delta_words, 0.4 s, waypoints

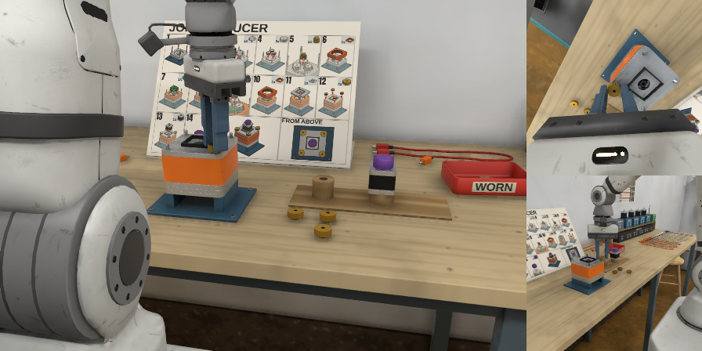R -73 213 716, -1 100 -1, -50 0 87, 24. Base. Camera 334, 0 35 94, 100 1 0

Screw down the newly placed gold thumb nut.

R right 1 up 1 cw 51 close 6
